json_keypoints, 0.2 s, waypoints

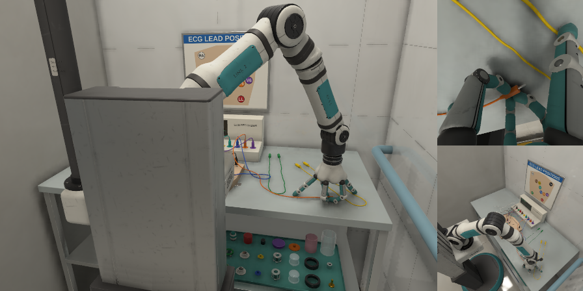R 420 -396 0, 1 -1 -100, -97 -24 -1, 10, tips 0 -13 130, 107 -35 134, 7 11 130, -7 11 130, -107 -35 134. Base. Camera -580 -251 570, 91 23 -35, 23 -97 -3
{"arm": {"points": [418.0, -394.6, 120.2, 434.1, -392.2, 0.4, 405.3, -399.3, 0.1], "thumb": [0.0, -12.5, 129.8], "index": [107.5, -34.7, 134.2], "middle": [7.3, 11.0, 130.1], "ring": [-6.9, 10.5, 130.2], "little": [-107.4, -34.7, 134.2]}, "base": [0.0, 0.0, 0.000]}

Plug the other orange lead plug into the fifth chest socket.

{"arm": {"points": [418.1, -394.6, 134.0, 427.9, -392.4, 14.0, 408.5, -397.1, 14.0], "thumb": [0.0, -4.5, 123.8], "index": [99.5, -32.7, 140.2], "middle": [2.3, 4.0, 125.1], "ring": [-1.9, 3.5, 125.1], "little": [-101.4, -32.7, 139.2]}}
